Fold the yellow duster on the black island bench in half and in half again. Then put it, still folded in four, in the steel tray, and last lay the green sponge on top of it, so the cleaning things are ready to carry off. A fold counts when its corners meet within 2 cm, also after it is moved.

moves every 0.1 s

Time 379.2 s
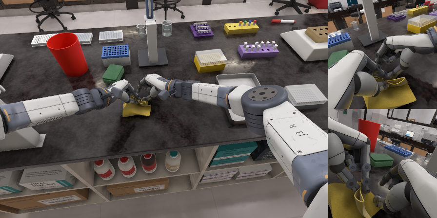C553 R477637369440580502449460576013t515527624i515567626m506543575r490540566l478539560e552575305 L473634358551585512495517402000t513459624i523449626m506455563r490457556l478458551e414565279

L499514504
L499509502
hold
Rt497493501
hold
L500501499500499500500
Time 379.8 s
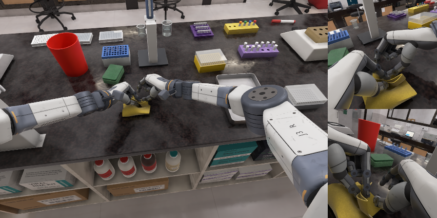C553 R477637369440580502449460576014t515527624i515567626m506543575r490540566l478539560e552575305 L473637358551585513495517402000t512459624i523449626m506455563r490457556l478458551e416567280

L501501497500498500500
L501501494500496500500
L501501493500495500500
L500501494500496500500
L500501497500498500500
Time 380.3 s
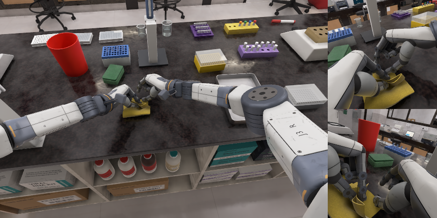C553 R477637369440580502449460576014t515526625i515567626m506543575r490540566l478539560e552575305 L474638356550585516501517402000t512459624i523449626m506455563r490457556l478458551e413574275

L500501499500499500500
hold
hold
Rt498493500
R501503500 Lt505479491i498521490m500500501l500500501
R501499500 Lt507466482i500534480r500500501
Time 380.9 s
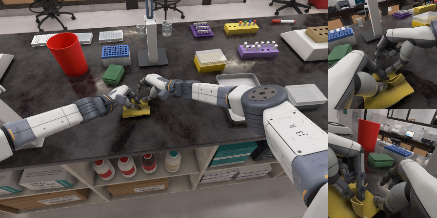C553 R477637369440580502449460576015t515525624i515567626m506543575r490540566l478539560e552575305 L474638355550585516502518402000t510459624i519448626m506455563r490457556l478458551e413575274

R501494500 Lt509462478i502538475
R503487500 L500500501t509475487i503526486m500501503r500501502l501502502
R506482500t500501500 L500499502t507499498i500502497m500502507r500502506l501501503
R516480501t501505500 L499498504t506514501i497485500m500501509r500502508l500501504
R525482499t502506500 L499497505t507516501i497483499m500500507l500501503
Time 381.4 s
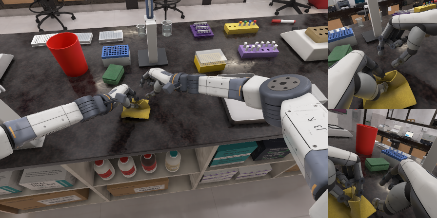C553 R482629369441581502449460576017t514523625i515567626m506543575r490540566l478539560e559569306 L473637357550585516502517402001t513465624i517442625m506457572r490459563l478460555e413574274

R527486496498504497500 L499496506t506516501i497483500m500499504r500501504
R524489493496508493500 L500495507t501506500i499494500r500500502l500500502
R519492490495511490500t500501500 L499493508t499501500r500500501l500500502
R517495488495512489500 L499491509i500502500
R515497488495512489500 L498487509t499499500i500502500l500500502
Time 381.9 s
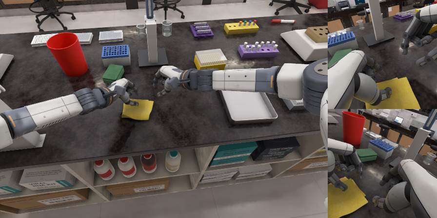C553 R493625365452588505457472585014t515526625i515567626m506543575r490540566l478539560e573558305 L473634360550585516502517402016t515475624i515431625m506456574r490460566l478460558e415570278

R513498490495511491500 L495484508
R507499494497506495500 L489481506l501500501
R502500498 L485482503t500501500i500498500l501501501
L481487499
L476493496
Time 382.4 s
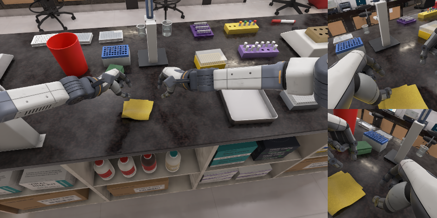C553 R497624362461592506463479591014t515526625i515567626m506543575r490540566l478539560e575553304 L465625362550585516502518402016t515475624i515431625m506456574r490460566l479461560e412560279

L469495494t500501500
L465494493
L469494494
L478496496
L489499498
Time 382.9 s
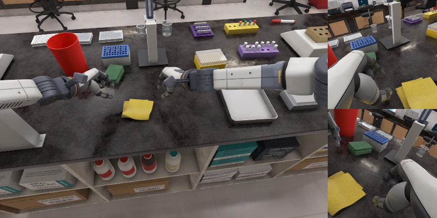C553 R497624362461592505463479590014t515526625i515567626m506543575r490540566l478539560e574553304 L450622359550585517503518402017t515476624i515431625m506456574r490460566l479461560e408547277

hold
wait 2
L500500500
R497501499
R485503497497501499500
R470506495493503497500
